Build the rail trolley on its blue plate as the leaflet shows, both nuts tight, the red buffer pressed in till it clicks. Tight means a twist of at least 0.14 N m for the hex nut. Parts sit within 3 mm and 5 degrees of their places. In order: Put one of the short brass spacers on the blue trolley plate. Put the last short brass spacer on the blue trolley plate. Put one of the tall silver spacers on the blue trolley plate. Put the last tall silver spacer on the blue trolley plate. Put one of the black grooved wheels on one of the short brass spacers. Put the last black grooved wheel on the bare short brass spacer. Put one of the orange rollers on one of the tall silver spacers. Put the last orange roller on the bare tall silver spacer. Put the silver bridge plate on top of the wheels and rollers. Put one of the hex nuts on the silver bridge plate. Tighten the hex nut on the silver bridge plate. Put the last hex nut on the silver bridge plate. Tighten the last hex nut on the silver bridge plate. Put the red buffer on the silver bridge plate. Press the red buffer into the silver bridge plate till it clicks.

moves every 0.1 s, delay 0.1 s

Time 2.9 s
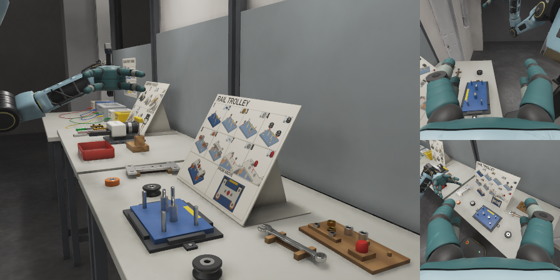C511 R471468400533550580590507458112t519434631i519566631m481566631r481434631e440508321 L442509486534508406406501466112t519566631i519434631m481434631r481566631e353531516

R498476500e499476501 L499476500e500474500
R499481500e496482502 L499481500e499476498
hold
hold
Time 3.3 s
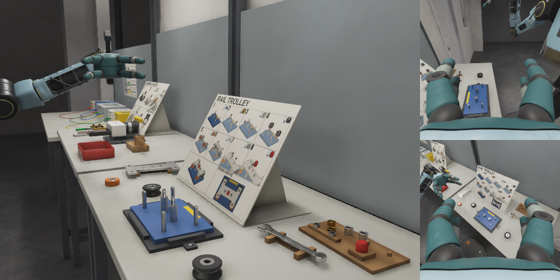C511 R471460400534550580590507458112t519434631i519566631m481566631r481434631e439499321 L442501486534507406406501466112t519566631i519434631m481434631r481566631e353521516

hold
hold
R503503501499500500500 L496498503501497500500
R509508502498501500500 L493498507503493501500
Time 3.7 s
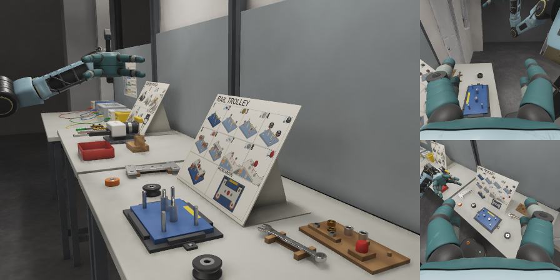C511 R471460400534550580590507458112t519434631i519566631m481566631r481434631e439499321 L442501486534508406406501466112t519566631i519434631m481434631r481566631e353521516

R518521504497501501500 L487501517506485503500
R527533505496502501500 L480505525509478505500
R534546507495502502500 L475508533511472507500
R538554507494503502500 L473511536512469508500
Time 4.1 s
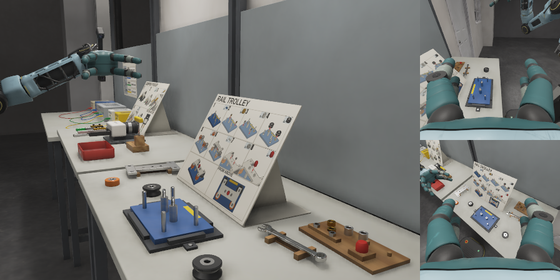C511 R480470401534554577590507456112t519434631i519566631m481566631r481434631e437502322 L437502493554518418416501446112t519566631i519434631m481434631r481566631e339520518

R539557507494503502500 L473513538511468510500
R539558506494504502500 L474515539510467511500
R537559507494504502500 L475515540509467512500e446483492
R535560508494504502500 L476516541508466513500e453484489
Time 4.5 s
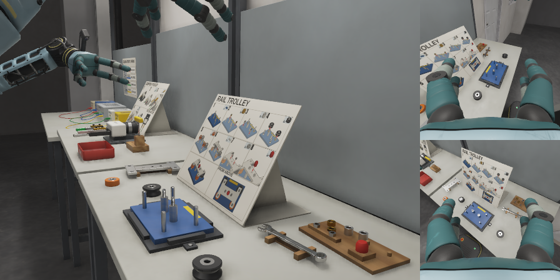C511 R491486403534559573588507454112t519434631i519566631m481566631r481434631e434505322 L430507505575532442438500421112t519566631i519434631m481434631r481566631e322516518

R533559508494503501500 L477516541507466514500e461486488
R530554506495503501500 L477516541506466515500
R523543504496502501500 L476516540504466515500
R516530503497502501500 L474517540503466516500
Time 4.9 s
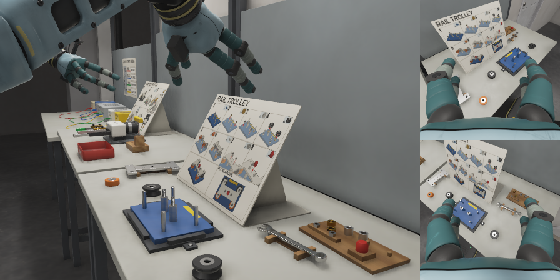C511 R503505406534564569587506451112t519434631i519566631m481566631r481434631e434505322 L423513520584549476473500404112t519566631i519434631m481434631r481566631e308511514

R508517502 L472517539501465516500
L470517539500465516500
L468516538498465516500
L466516536497465516500
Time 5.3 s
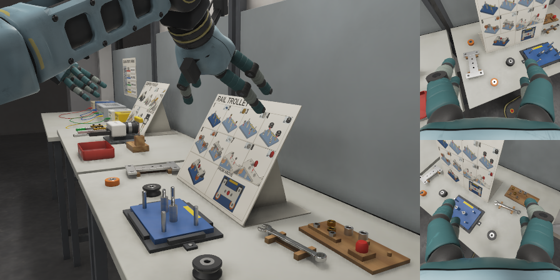C511 R506512406535566567586506450112t519434631i519566631m481566631r481434631e435504322 L415518533577563508511500401112t519566631i519434631m481434631r481566631e302508511

L463515534495465516500
L461514532494465515500
L460514531492464514500e504501504
R499499499 L460515529491465513500
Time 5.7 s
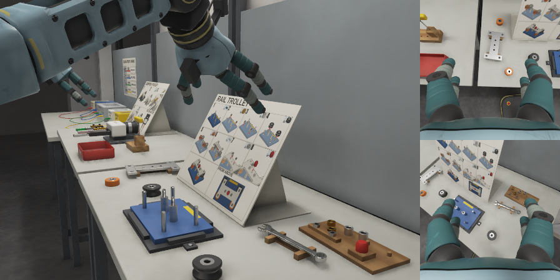C511 R506512407535566567586506449112t519434631i519566631m481566631r481434631e435504322 L401524546555577533552500414112t519566631i519434631m481434631r481566631e301508511

L462515526490466512500
L465515523490469511500
L474514516492475509500
L482513510494482506500
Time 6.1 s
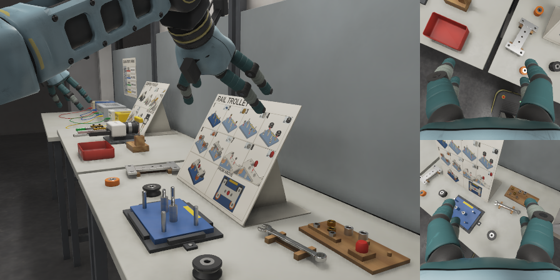C511 R506512406535566567586506449112t519434631i519566631m481566631r481434631e435504322 L391528554534585539576499435112t519566631i519434631m481434631r481566631e302508512

hold
L495504501498495502500
hold
hold
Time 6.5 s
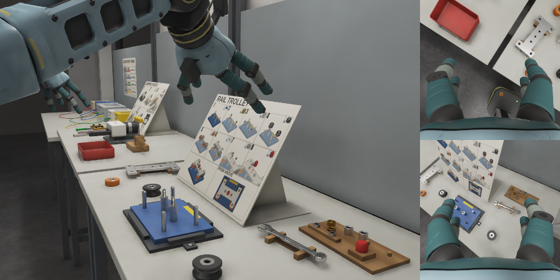C511 R506512406535566567586506449112t519434631i519566631m481566631r481434631e435504322 L387531556526588539583500445112t519566631i519434631m481434631r481566631e303507514

hold
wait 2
R498499499
R498498499 L498500499
hold
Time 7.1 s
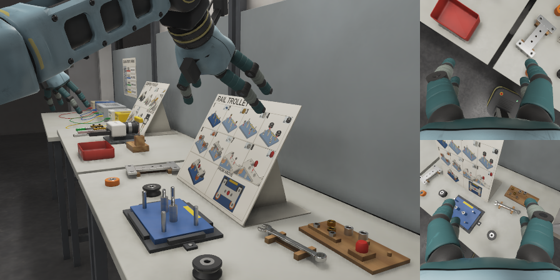C511 R506512406535566567586506449112t519434631i519566631m481566631r481434631e435504322 L387531556525588539584500445112t519566631i519434631m481434631r481566631e304507514

hold
hold
hold
B502498501
B509491505
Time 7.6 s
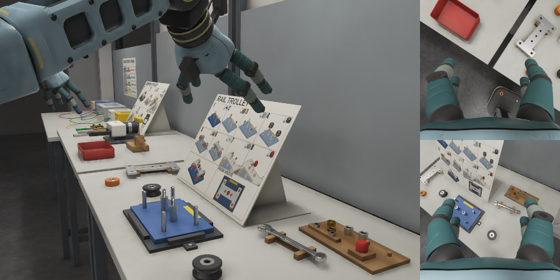C511 R506511406535566567586506449112t519434631i519566631m481566631r481434631e434504322 L387531556525588539584500445112t519566631i519434631m481434631r481566631e303507514

L500499499 B519482511
B529473517
R507504498 B537466521
B544460524
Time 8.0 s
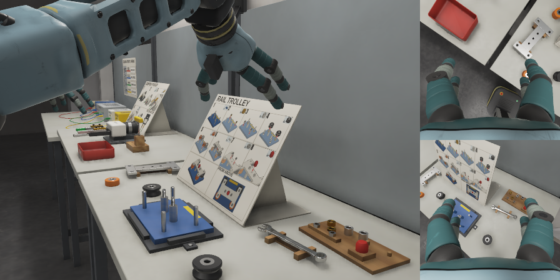C511 R516511409533565568588505452112t519434631i519566631m481566631r481434631e446505322 L393531554524588540585500448112t519566631i519434631m481434631r481566631e310507510

B547457526
B548456527
B547457527
B543461525
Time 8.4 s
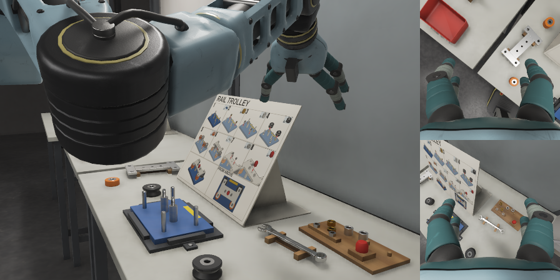C511 R544512417527566570591506459112t519434631i519566631m481566631r481434631e478504325 L409531552521589542589500455112t519566631i519434631m481434631r481566631e328507502

B537467521
B528474516
B519482510
B509492505
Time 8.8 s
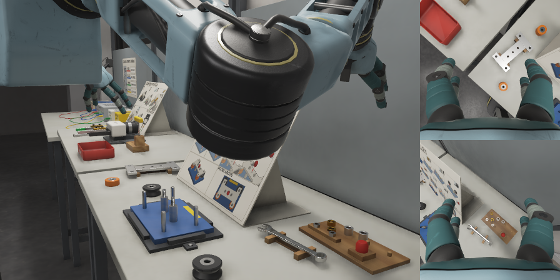C511 R564512424523566572593506465112t519434631i519566631m481566631r481434631e507505329 L422531552518589543592501460112t519566631i519434631m481434631r481566631e345508496

hold
hold
hold
hold
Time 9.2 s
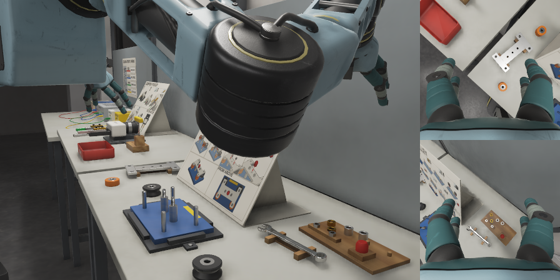C511 R562511425523566572594506465112t519434631i519566631m481566631r481434631e508505329 L420531552519588543592500460112t519566631i519434631m481434631r481566631e346507496

hold
hold
hold
hold
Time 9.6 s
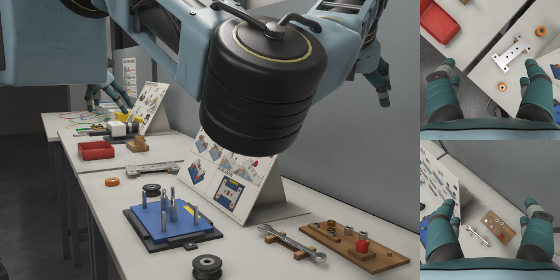C511 R564511425523566572593506465112t519434631i519566631m481566631r481434631e508505329 L421531552518589543592500460112t519566631i519434631m481434631r481566631e346507496

hold
hold
hold
R501503502498501501500t500504500i500496500m500496500r500505500
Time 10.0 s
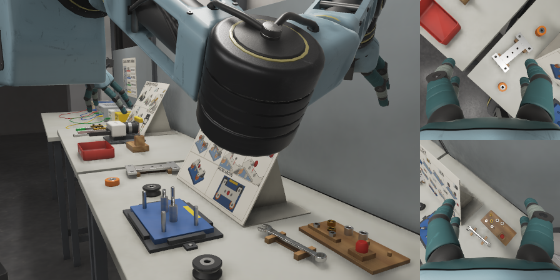C511 R563511425523566572593506465112t519434631i519566631m481566631r481434631e508504329 L421531552518589543592500460112t519566631i519434631m481434631r481566631e346507496

R501508505496502501500t500512500i500488500m500488500r500512500
R502521511491504502500t500512500r500512500
R504535516487505504500t500511500i500489500m500489500r500511500
R506548520484507505500t500511500i500489500m500489500r500511500e528486519
